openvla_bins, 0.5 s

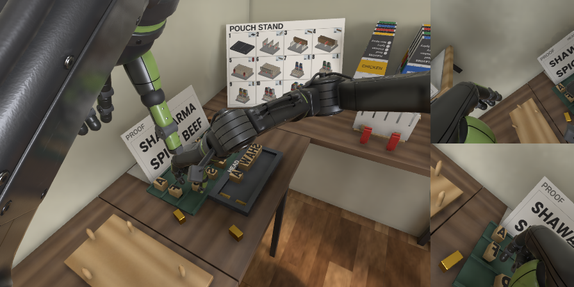R -59 100 602, 2 75 66, -86 -32 39, 23, tips 15 20 124, 15 74 125, 6 43 74, -10 40 65, -21 39 59. L -93 -17 283, 7 77 64, 85 29 -44, 96, tips 15 12 123, 21 -106 124, 4 -106 125, -13 -107 122, -28 -104 102. Base. Camera 514, -7 -77 -64

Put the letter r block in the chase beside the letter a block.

139 118 147 125 108 112 16 128 136 126 129 121 126 128 128 125 128 128 127 127 128 127 128 128 128 128 128 128 255 128 128 128 128 128 128 128 128 128 128 128 128 128 128 128 128 128 128
